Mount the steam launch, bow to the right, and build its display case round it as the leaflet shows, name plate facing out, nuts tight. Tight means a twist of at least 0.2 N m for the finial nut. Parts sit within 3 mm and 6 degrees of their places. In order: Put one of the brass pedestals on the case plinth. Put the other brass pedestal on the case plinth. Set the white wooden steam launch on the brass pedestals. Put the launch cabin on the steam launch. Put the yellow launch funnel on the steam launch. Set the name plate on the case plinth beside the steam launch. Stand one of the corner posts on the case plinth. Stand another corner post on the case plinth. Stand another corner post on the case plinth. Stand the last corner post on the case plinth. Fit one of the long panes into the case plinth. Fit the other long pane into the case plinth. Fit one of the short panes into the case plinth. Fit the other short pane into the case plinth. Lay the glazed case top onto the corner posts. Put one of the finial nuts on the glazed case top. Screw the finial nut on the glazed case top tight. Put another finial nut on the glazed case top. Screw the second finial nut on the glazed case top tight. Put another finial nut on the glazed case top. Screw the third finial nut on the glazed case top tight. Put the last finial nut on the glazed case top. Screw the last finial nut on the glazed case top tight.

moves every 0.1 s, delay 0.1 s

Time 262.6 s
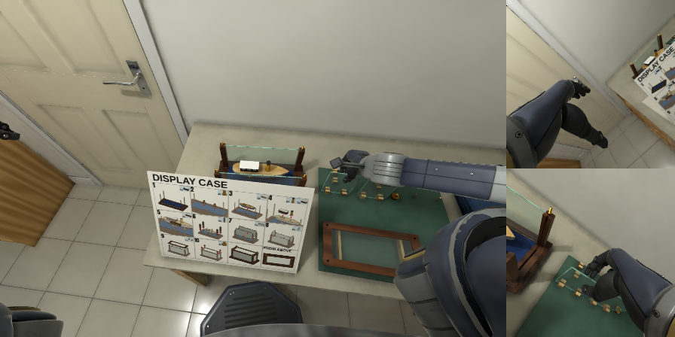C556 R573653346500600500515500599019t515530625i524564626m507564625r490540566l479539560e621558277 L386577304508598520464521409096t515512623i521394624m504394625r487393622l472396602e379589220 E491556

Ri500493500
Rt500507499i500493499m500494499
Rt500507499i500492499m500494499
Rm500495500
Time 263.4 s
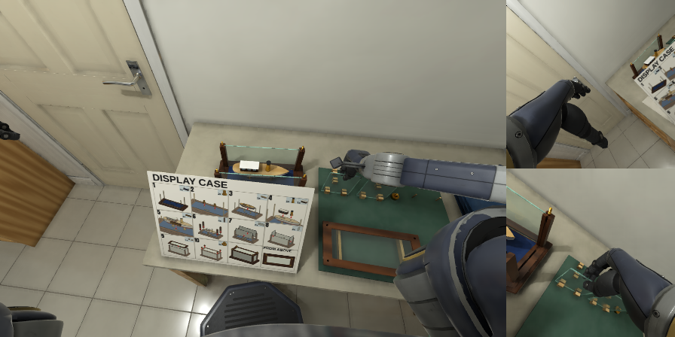C556 R574653346500600500515500599001t515537625i524553626m507553626r490540566l479539560e621558277 L386577304508598520464521409096t515512623i521394624m504394625r487393622l472396602e379589220 E491556

R500495499i499497499
R501492499m499498499r500500497l501500497e499488503
R500489499t500506498i499496499r500500497l501501498e499485503
R500488499l501501498e499487501
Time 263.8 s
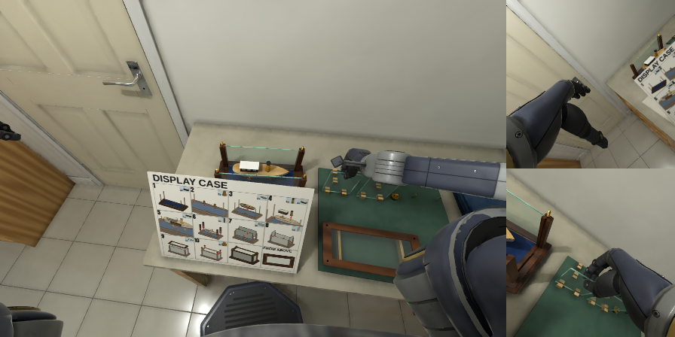C556 R574651346500600500515500599000t515539624i524553625m506554625r490540563l479539556e620556278 L386578304508598520464521409096t515512623i521394624m504394625r487393622l472396602e379590220 E491556

R500490499499500500500e499489501
R500492499r500501498l500500498
R500496499
hold
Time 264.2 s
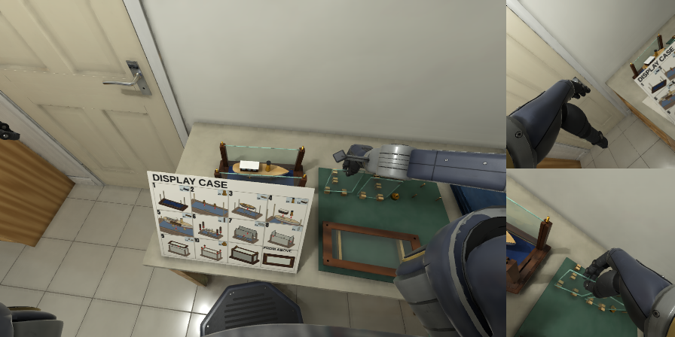C556 R573647346500600499515501599000t515539624i524552625m506554625r490541560l479540554e620551278 L386577304508598520464521409096t515512623i521394624m504394625r487393622l472396602e379589220 E491556

hold
R500494500
R499487503
R497479511
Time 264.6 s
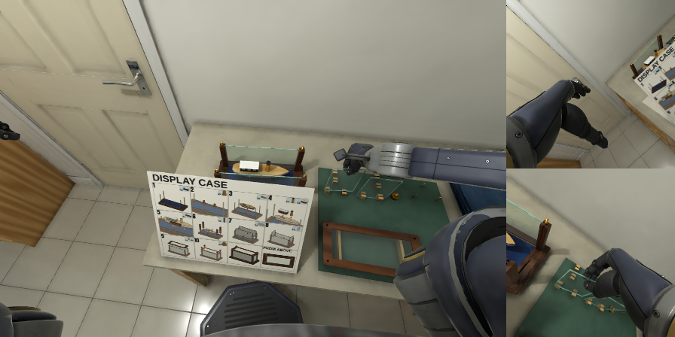C556 R574646346500600499515501599000t515539624i524552625m506554625r490541559l479540554e620550278 L386577304508598520464521409096t515512623i521394624m504394625r487393622l472396602e379589220 E491556

R494473521501499500500
R490470533501497500500e488480519
R485470542500496500500e489496522
R481472546501495500500e489506524
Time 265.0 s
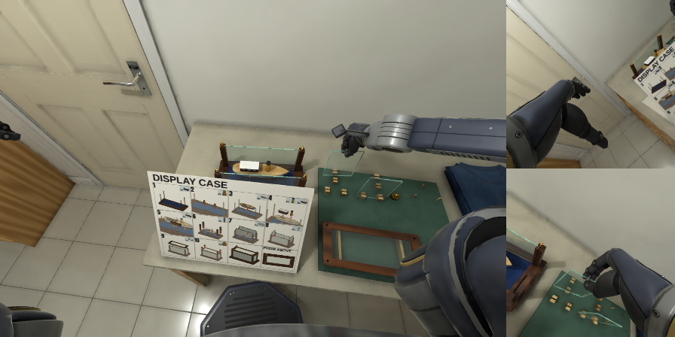C556 R570634358500600500512500599000t514539624i524552625m506554625r490541559l479540554e616542284 L386578304508598520464521409096t515512623i521394624m504394625r487393622l472396602e380589220 E491556

R477475546501493501500e487508526
R471478544502489501500
R464482539503486500500
R456487531503483500500
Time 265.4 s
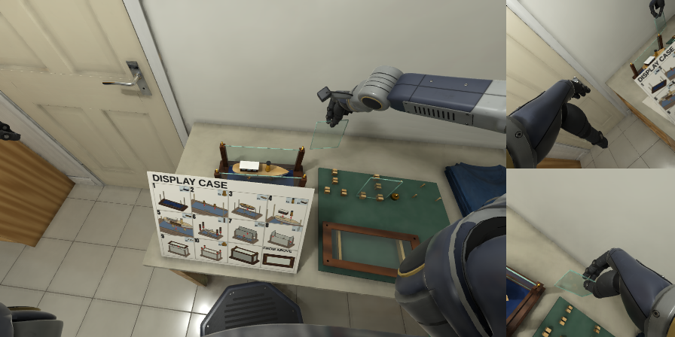C556 R558623378499600501498499600000t514539624i524552625m506554625r490541559l479540554e610544295 L386578304508598520464521409096t515512623i521394624m504394625r487393622l472396602e379589220 E491556

R450491523503479501500e478507527
R446493513503476501500e480509523
R444493505503475501500e481510520
R444492498502475502500e481513519
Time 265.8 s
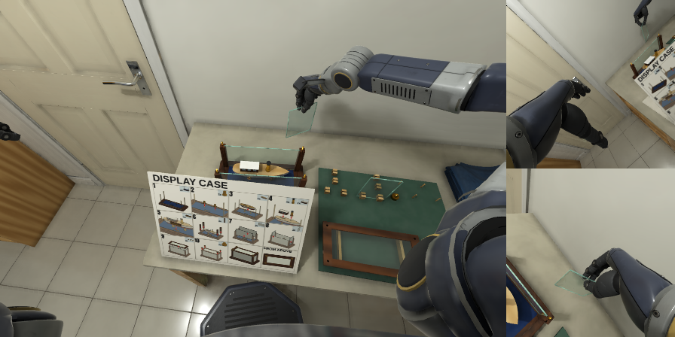C556 R535620387497600504466495594000t514539624i524552625m506554625r490541559l479540554e601547306 L386578303508598520464521409096t515512623i521394624m504394625r487393622l472396602e380589219 E491556

R444489493501475502500e481512517
R445485489501475501500
R446482487500475500500
R447479484500475500500e474509517
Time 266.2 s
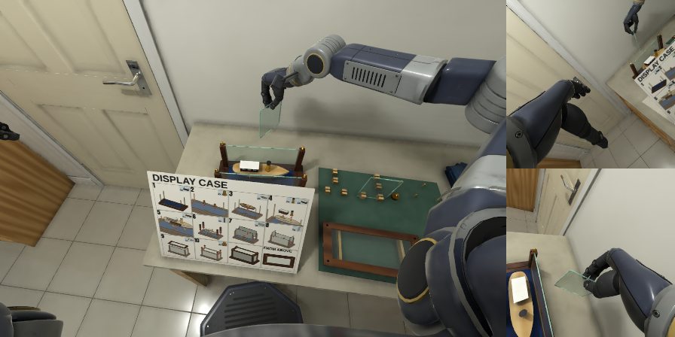C556 R509614384494600504433493574000t514539624i524552626m506554625r490541559l479540554e592551314 L386577303508598520464521409096t515512623i521394624m504394625r487393622l472396602e380589220 E491556

R448478480499475500500e470505517
R451480476499476500500e472505514
R454485470499477500500e473505512
R460494465499478500500e477505509
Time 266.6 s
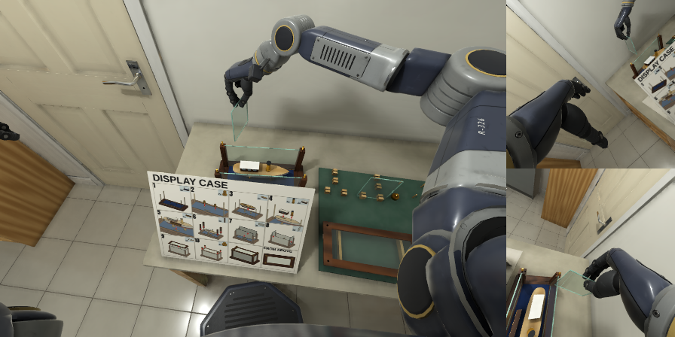C556 R489606376494600500412494548000t514539624i524552626m506554625r490541559l479540554e580554321 L386578303508598520464521409096t515512623i521394624m504394625r487393622l472396602e380589219 E491556

R468503463500480501500e482511507
R478511468500485501500e489512504
R487516475499491500500
R495514485500495500500
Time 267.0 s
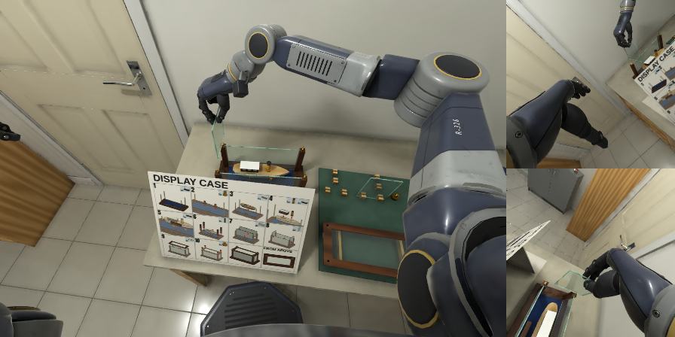C556 R473608360494600497402495518000t514539624i524552626m506554625r490541559l479540554e572557324 L386578303508598520464521409096t515512623i521394624m504394625r487393622l472396602e380589220 E491556

R499509494500498501500
R501504498
hold
hold
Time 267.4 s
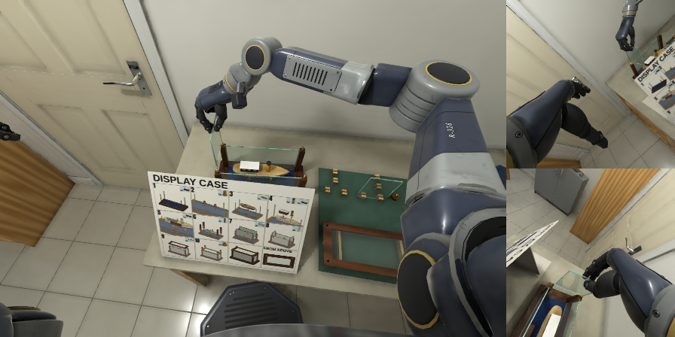C556 R472612358494600497401494515000t514539624i524552626m506554625r490541559l479540554e571561324 L386578303508598520464521409096t515512623i521394624m504394625r487393622l472396602e380589219 E491556

hold
hold
hold
R502499499
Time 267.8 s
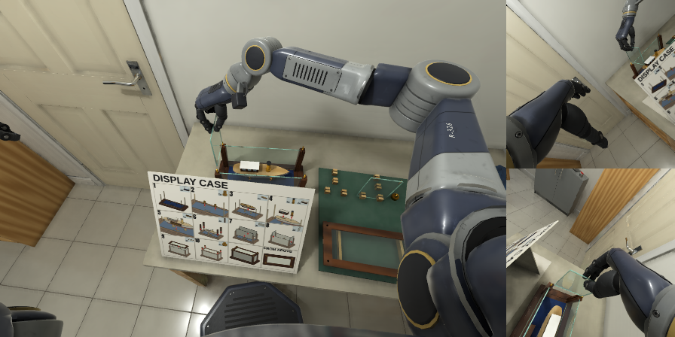C556 R472612358494600497401494516000t514539624i524552626m506554625r490541559l479540554e572561325 L386578303508598520464521409096t515512623i521394624m504394625r487393622l472396602e380589220 E491556

hold
R502499499
hold
hold
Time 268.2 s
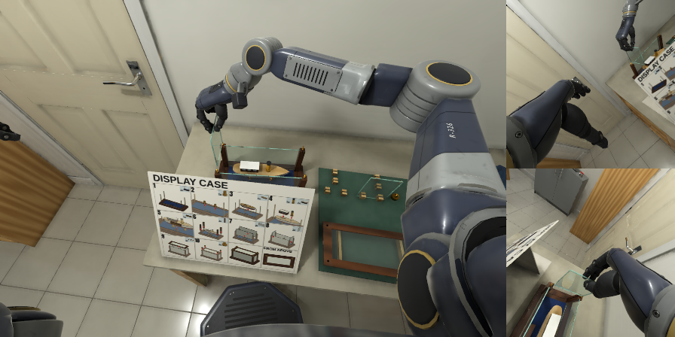C556 R472612358494600497401494516000t514539624i524552626m506554625r490541559l479540554e572561324 L386578303508598520464521409096t515512623i521394624m504394625r487393622l472396602e380589219 E491556

R502500499501500500500
R502500498502501500500
R502501498503502499500
R503502497504502499500
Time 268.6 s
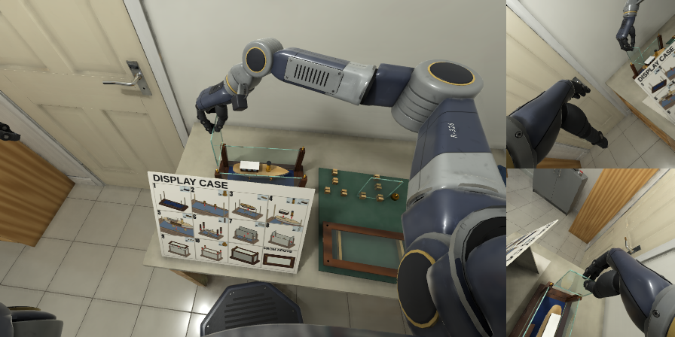C556 R472612358494600499402494517000t514539624i524552626m506554625r490541559l479540554e572560324 L386578303508598520464521409096t515512623i521394624m504394625r487393622l472396602e380589219 E491556

R503504497504502500500
R503505497503502500500
R503506498502502500500
R502507498502501500500
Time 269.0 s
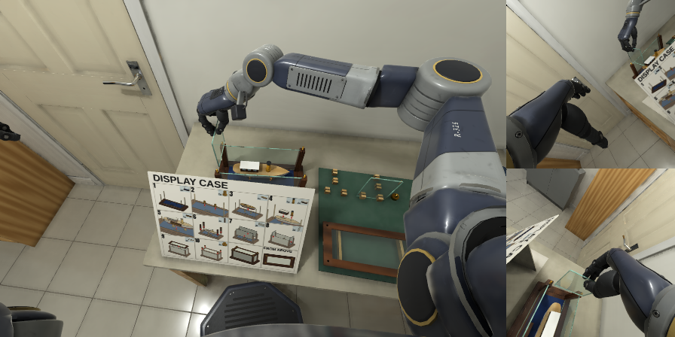C556 R473614357495600504402494519000t514539624i524552626m506554625r490541559l479540554e574559324 L386578303508598520464521409096t515512623i521394624m504394625r487393622l472396602e380589220 E491556

R501508497502500500500
R501506497e500500500
R501504496501500500500
hold
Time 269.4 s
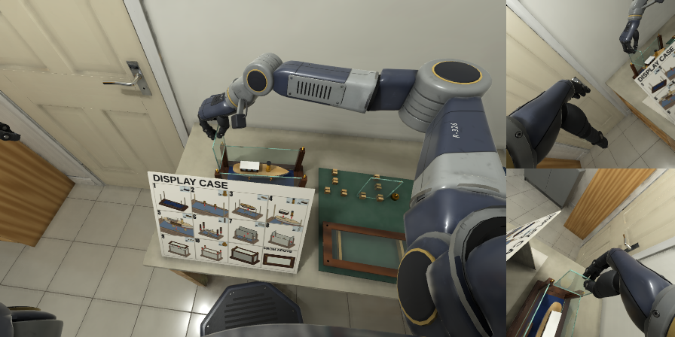C556 R473618356495600506402494520000t514539624i524552626m506554625r490541559l479540554e574560324 L386578303508598520464521409096t515512623i521394624m504394625r487393622l472396602e380589219 E491556

R501500498501500500500
hold
hold
hold
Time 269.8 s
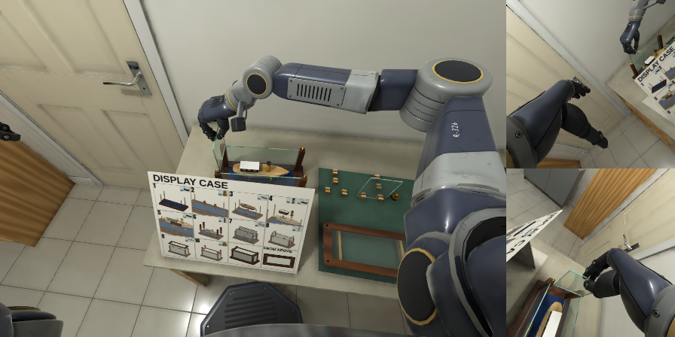C556 R473618356495600507402494520000t514539624i524552626m506554625r490541559l479540554e574559324 L386578303508598520464521409096t515512623i521394624m504394625r487393622l472396602e380589220 E491556

R500499498501501500500
R500499497501502500500
R500499496501502500500
R500499497500502500500
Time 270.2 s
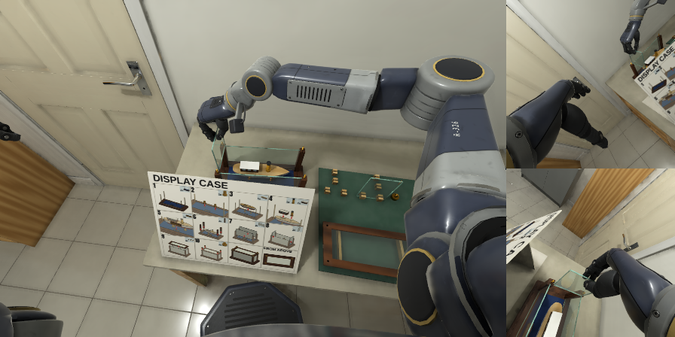C556 R473618355495600508402494521000t514539624i524552626m506554625r490541559l479540554e574558324 L386578303508598520464521409096t515512623i521394624m504394625r487393622l472396602e380589219 E491556

R499499498500503500500
R499500499500503500500
R499500498500504500500
R499499498500504500500
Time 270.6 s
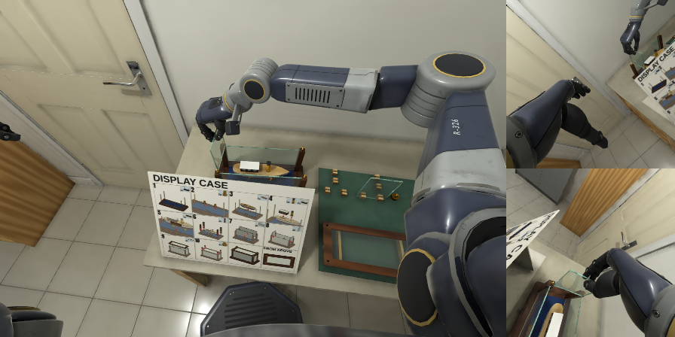C556 R472619355496600509404494526000t514539624i524552626m506554625r490541559l479540554e574557324 L386578303508598520464521409096t515512623i521394624m504394625r487393622l472396602e380589220 E491556

R501499498500501500500
R503499499500498500500
R504499499500496500500
R504499499500496500500
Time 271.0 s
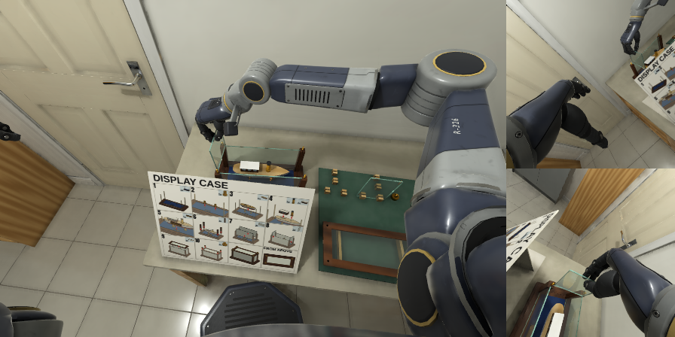C556 R472618355496600509404494527000t514539624i524553626m506554625r490541559l479540554e573556324 L386578303508598520464521409096t515512623i521394624m504394625r487393622l472396602e380589220 E491556

R503499499500496500500
R502499498500496501500
R501499498500499501500
R500499498500502500500e499494500
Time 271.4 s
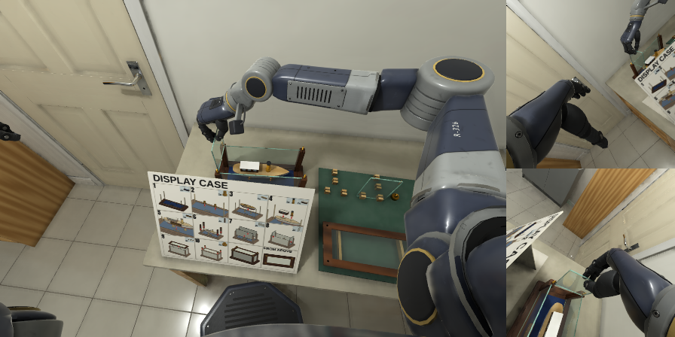C556 R473618355495600508402493520000t514539624i524553626m506554625r490541559l479540554e574558324 L386578303508598520464521409096t515512623i521394624m504394625r487393622l472396602e380589219 E491556

R500499498500503500500
R500500497500502500500
hold
R501499499
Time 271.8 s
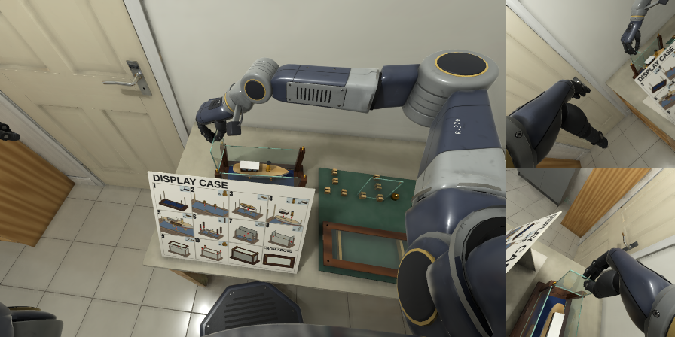C556 R472618354495600508403494524000t514539624i524553626m506554625r490541559l479540554e574556324 L386578303508598520464521409096t515512623i521394624m504394625r487393622l472396602e380589220 E491556

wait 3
R501500499
R500501499501499499500
R500501498501498499500
R500501498500497500500
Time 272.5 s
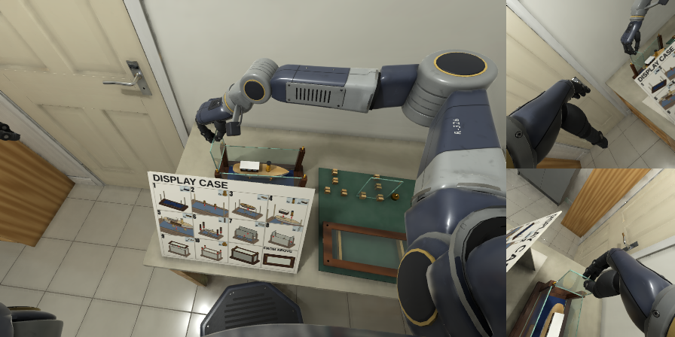C556 R472619354496600509403494523000t514539624i524553626m506554625r490541559l479540554e573556324 L386578303508598520464521409096t515512623i521394624m504394625r487393622l472396602e380589220 E491556

hold
R501500498500499500500
R500500498500499500500
R500500500499499500500
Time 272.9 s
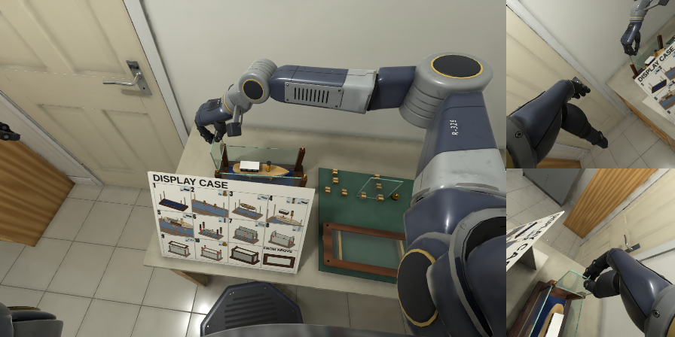C556 R472619354496600509402494520000t514539624i524553626m506554625r490541559l479540554e573557324 L386578303508598520464521409096t515512623i521394624m504394625r487393622l472396602e380589220 E491556

R501500501498499500500
R501500501499499500500
R501499500499498500500
R501499500499497500500
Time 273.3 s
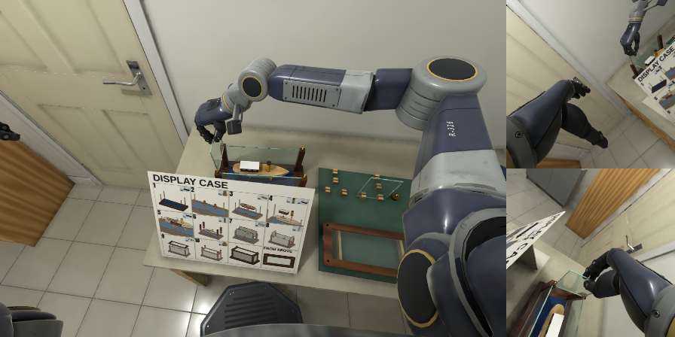C556 R471620354496600507402495518000t514539624i524553626m506554625r490541559l479540554e572559324 L386578303508598520464521409096t515512623i521394624m504394625r487393622l472396602e380589220 E491556

R501499500500497500500
R500500499500496500500
hold
hold
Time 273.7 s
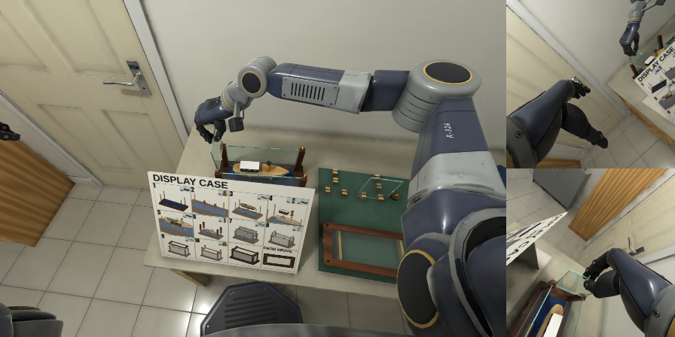C556 R471619355496600506401495514000t514539624i524553626m506554625r490541559l479540554e572561324 L386578303508598520464521409096t515512623i521394624m504394625r487393622l472396602e380589220 E491556

R502499499499502501500
R502499499499503501500
R502499499500503500500
R503499499500504500500
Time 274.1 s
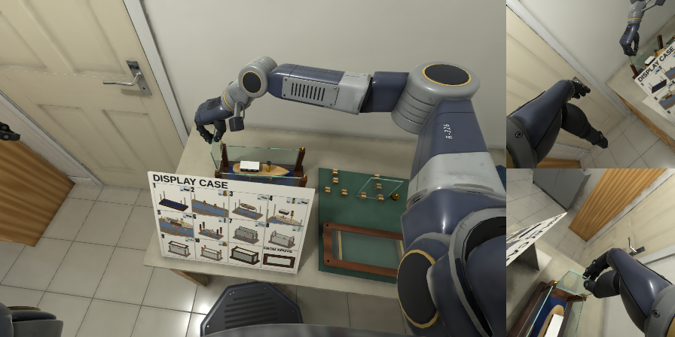C556 R471620355495600505401495515000t514539624i524553626m506554625r490541559l479540554e572561324 L386578303508598520464521409096t515512623i521394624m504394625r487393622l472396602e380589220 E491556

R503499499500503500500
hold
R500499499500498500500
R500500499499496500500
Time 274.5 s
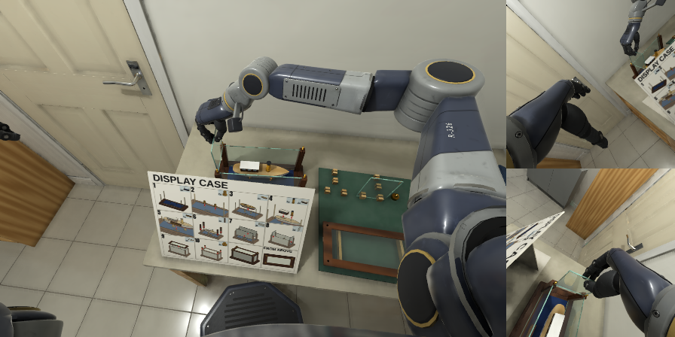C556 R471620355496600505402495519000t514539624i524552625m506554625r490541559l479540554e573560324 L386578303508598520464521409096t515512623i521394624m504394625r487393622l472396602e380589220 E491556

R500500500499497500500
R501500505497499500500
R502500508495501501500e493506502
R502500506496501501500e496502501
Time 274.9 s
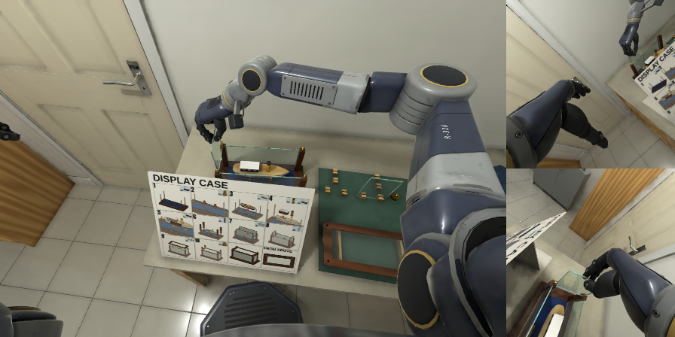C556 R471620355496600503401495515000t514539624i524552626m506554625r490541559l479540554e571562325 L386578303508598520464521409096t515512623i521394624m504394625r487393622l472396602e380589220 E491556

hold
hold
hold
R502501499t501509497i498495498m500495497r499501499l500501499
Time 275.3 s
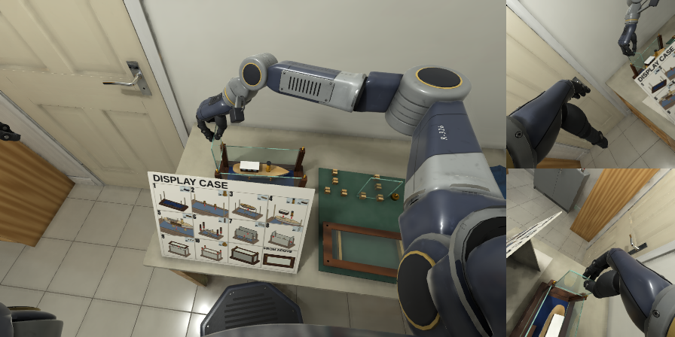C556 R471620357495600498401496516000t514539624i524552626m506554625r490541559l479540554e570563325 L386578303508598520464521409096t515512623i521394624m504394625r487393622l472396602e380589219 E491556

R502504499t501511497i498494498m500494497r499501498
R502510499500500501500l500501498
R503517500r500501498
R503525500500501501500
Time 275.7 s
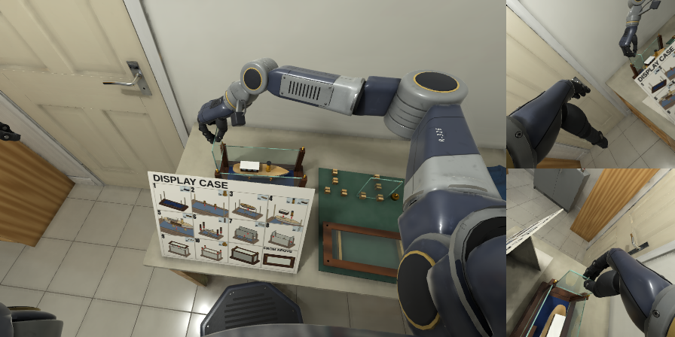C556 R471623357495600498401495516000t514539624i523552626m506554625r490542558l478541552e571565325 L386578303508598520464521409096t515512623i521394624m504394625r487393622l472396602e380589220 E491556

R503531499500501502500
R503535499e498521497
R502535499e496519497
R500530499e494518497
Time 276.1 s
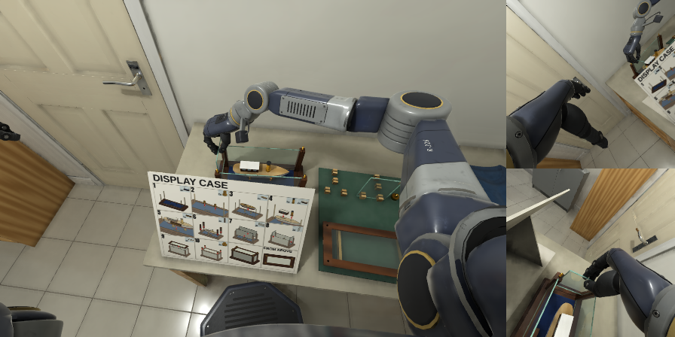C556 R472638358493600498402493517000t514539624i523552626m506554625r490542557l478541551e571573323 L386578303508598520464521409096t515512623i521394624m504394625r487393622l472396602e380589220 E491556

R501525499e495516497
R502517499e497510498
R501510498
R501505499
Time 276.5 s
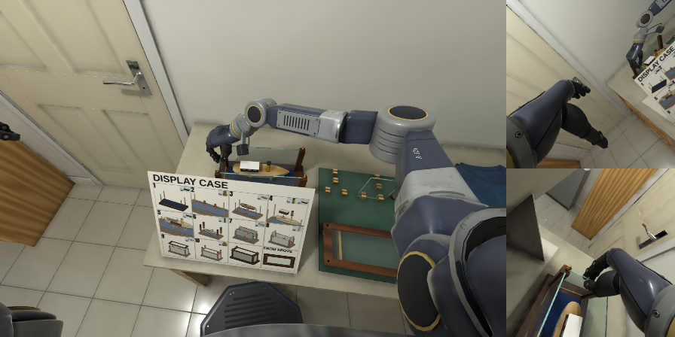C556 R472648357493600498402493517000t514539624i523552626m506554625r490542557l478541551e569580322 L386578303508598520464521409096t515512623i521394624m504394625r487393622l472396602e380589219 E491556

R501503499
R501501499
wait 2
Rt501505498i499497499m500497499
Rt501500500i500499500m500499500
Rt500499500i500502500m500502500
Rt500498500i500503500m500503500
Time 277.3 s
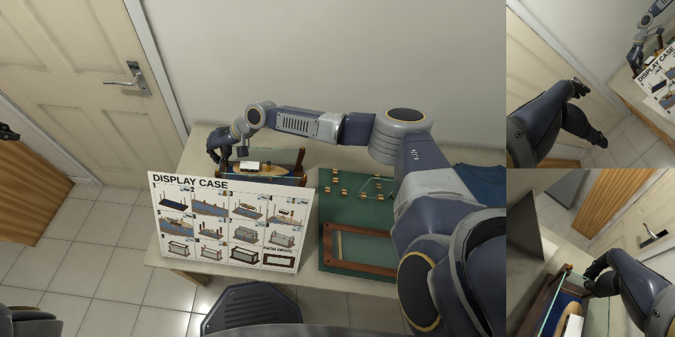C556 R472649358493600498402493517000t514539624i523552626m507554625r490542557l478541551e568581322 L386578303508598520464521409096t515512623i521394624m504394625r487393622l472396602e380589220 E491556

Rt500496500i500505500m500504500
Rt500494500i500507500m500505500r500499502l500499501
Rt501496500m500503500r500499504l500499504
Rl500499503
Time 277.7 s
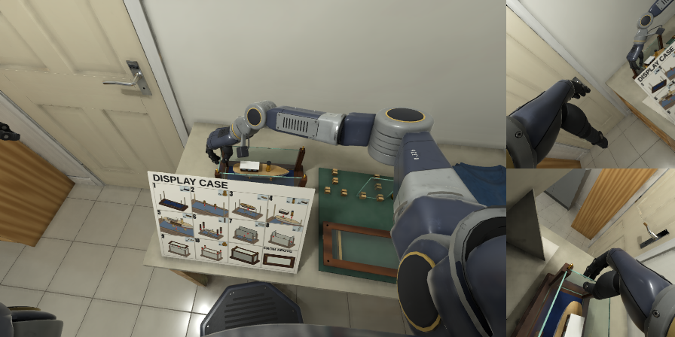C556 R472650357493600498402493517009t514534625i523558626m507559625r490542557l478541552e568581322 L386578303508598520464521409096t515512623i521394624m504394625r487393622l472396602e380589220 E491556

Rm500501500r500497504l501499505
Rr500498504
R501498499l501499504
R501495499r500500502l500500502
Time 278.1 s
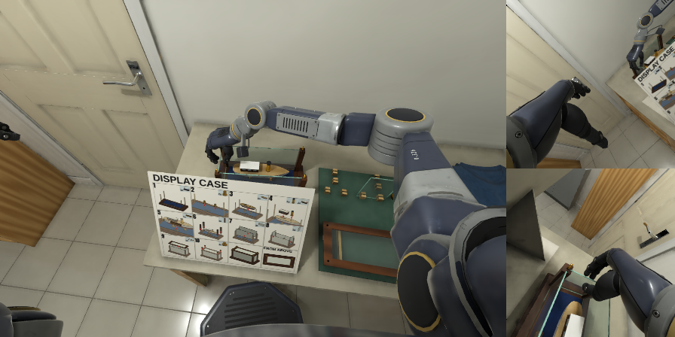C556 R472650357493600498402493517013t515533624i523561626m507561625r490540562l478540556e568581322 L386578303508598520464521409096t515512623i521394624m504394625r487393622l472396602e380589220 E491556

R503490499r500500502
R506485499500501500500r500501501l500500501
R515481499500504500500r500501501
R527479499501508499500e523479498
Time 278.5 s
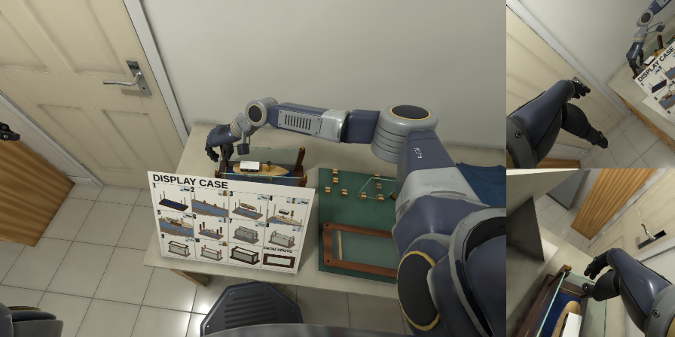C556 R473646357493600498402493517013t515533624i523561626m507561625r490539565l478539559e570579322 L386578303508598520464521409096t515512623i521394624m504394625r487393622l472396602e380589220 E491556

R538482498501511497500t500498500i500502500m500502500e531472494
R548485497500514495500e534470490
R553488497500516494500t500498500i500502500m500502500e534471486
R555490497499517493500e531469484
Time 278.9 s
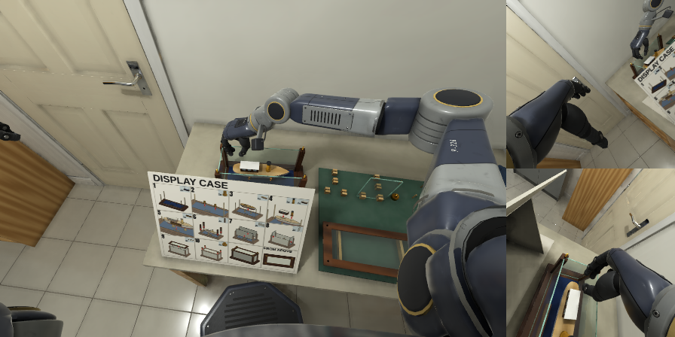C556 R489638357497600500406497533016t515531624i523562626m507563625r490540566l478539560e584567319 L386578303508598520464521409096t515512623i521394624m504394625r487393622l472396602e380589220 E491556

R555491496499518493500t500499500e528468482
R555493496499519492500e526473480
R555494496498520493500e523476479
R556496495497521494500e522480477
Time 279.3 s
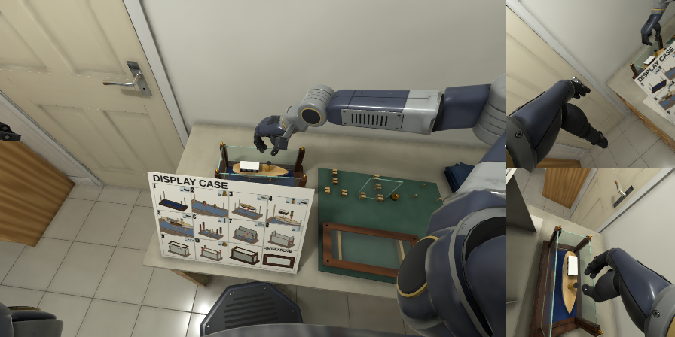C556 R514634356508600499419507558018t515530624i523563626m507563625r490540566l478539560e598554310 L386578303508598520464521409096t515512623i521394624m504394625r487393622l472396602e380589220 E491556

R556497494498522495500e521484475
R556499493499523497500e523489471
R557501492500524499500e524493467
R556504490501524501500e524499463
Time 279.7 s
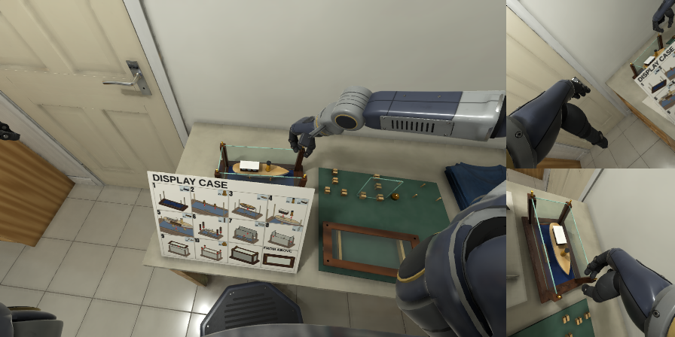C556 R539633354513599492444514582018t515530624i523563626m507563625r490540566l478539560e608546298 L386578304508598520464521409096t515512623i521394624m504394625r487393622l472396602e380589220 E491556

R556507488503524503500e524505458
R555508487504523504500e523510454
R554510486505521503500e520515452
R554512485505519503500e515516452
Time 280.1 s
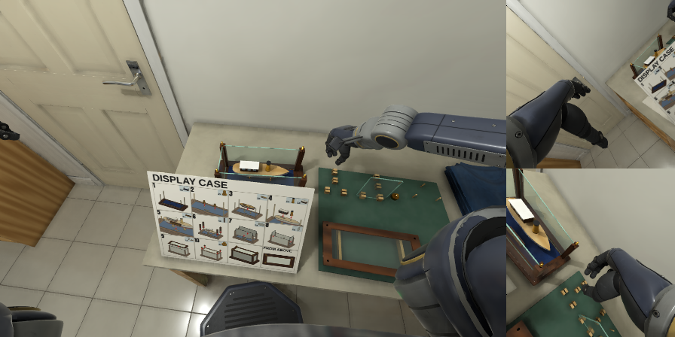C556 R563636349506600492477509597018t515530624i523563626m507563625r490540566l478539560e619548279 L386578304508598520464521409096t515512623i521394624m504394625r487393622l472396602e380589220 E491556

R554513486504517502500e510514456
R554513488503515501500e506512461
R551512489503512501500e503507467
R546510491502509500500e501501477
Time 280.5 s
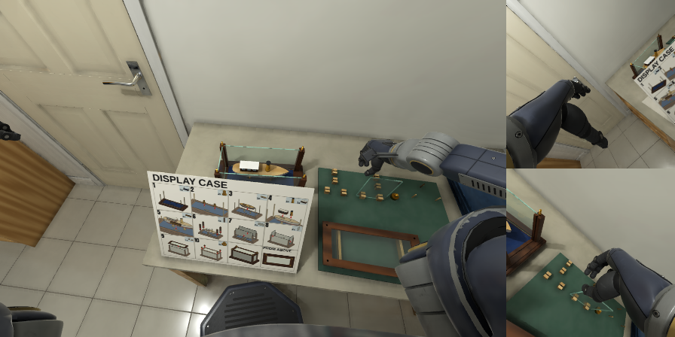C556 R587641344501600498504502600018t515530624i523563626m507563625r490540566l478539560e624554259 L386578304508598520464521409096t515512623i521394624m504394625r487393622l472396602e379589220 E491556

R536507493501506500500e500498486
R524504495500504500500e500496493
R514502498e500497498
Re500499500
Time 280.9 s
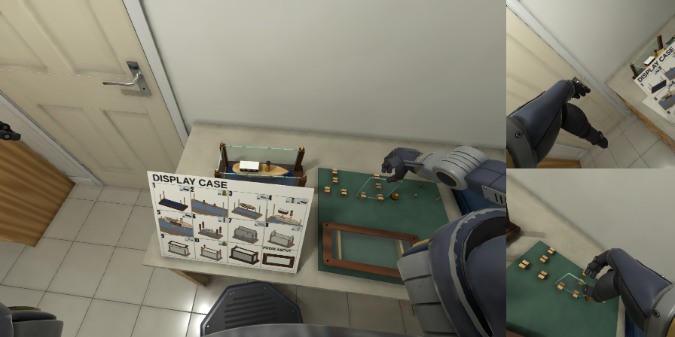C556 R603645341500600500514500599018t515530624i523563626m507563625r490540566l478539560e624554252 L386578304508598520464521409096t515512623i521394624m504394625r487393622l472396602e379589220 E491556

hold
hold
R500499499500501500500
R500500499
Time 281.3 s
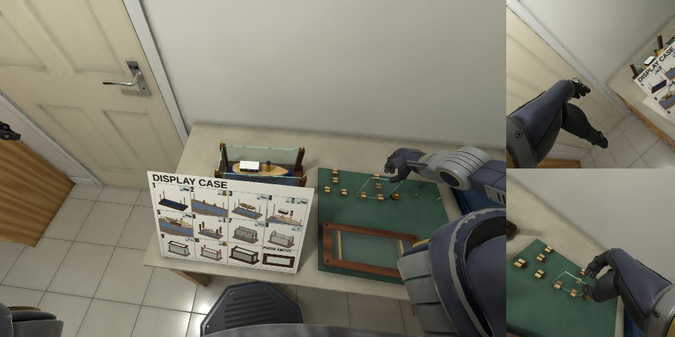C556 R605645341500600500515500599018t515530624i523563626m507563625r490540566l478539560e624553252 L386578304508598520464521409096t515512623i521394624m504394625r487393622l472396602e379589220 E491556

R500503499
R500507499
R500511498501501500500
R499514498
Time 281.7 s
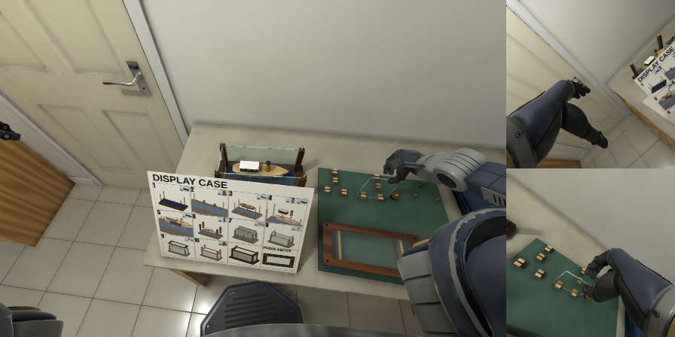C556 R605647341500600500515500599018t515530624i523563626m507563625r490540566l478539560e624555252 L386578304508598520464521409096t515512623i521394624m504394625r487393622l472396602e379589220 E491556

R500512499
R500510499
R500507499
R500504500
